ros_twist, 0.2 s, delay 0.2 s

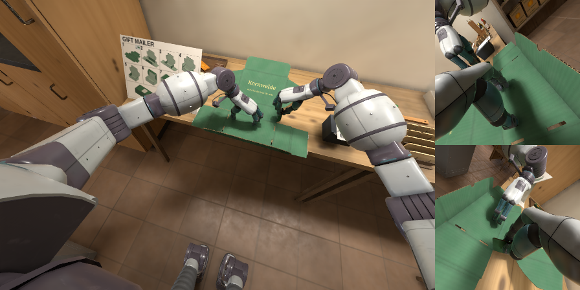R 766 -108 861, 14 3 -99, 2 100 3, 0, tips 20 47 152, 29 64 155, 7 65 154. L 714 53 803, 14 -2 -99, -2 100 -2, 84, tips 20 -5 153, 30 -108 155, 6 -111 154. Base. Head 18 59. Camera 172 21 1437, 49 16 -86, 31 -95 0

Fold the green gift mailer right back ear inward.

right_twist: {linear: {x: -0.068, y: 0.003, z: -0.023}, angular: {x: 0.00, y: -0.66, z: -0.01}}
right_gripper: {position: 0.000}
right_thumb: {thumb_x: 0.005, thumb_y: 0.001, thumb_z: -0.001}
right_index: {index_x: 0.000, index_y: 0.000, index_z: 0.000}
right_middle: {middle_x: 0.000, middle_y: 0.000, middle_z: 0.000}
left_twist: {linear: {x: 0.000, y: 0.000, z: 0.000}, angular: {x: 0.00, y: 0.00, z: 0.00}}
left_gripper: {position: 0.085}
left_thumb: {thumb_x: 0.000, thumb_y: 0.000, thumb_z: 0.000}
left_index: {index_x: 0.000, index_y: 0.000, index_z: 0.000}
left_middle: {middle_x: 0.000, middle_y: 0.000, middle_z: 0.000}
cmd_vel: {linear: {x: 0.000, y: 0.000}, angular: {z: 0.00}}
head: {pan: 0.00, tilt: 0.00}
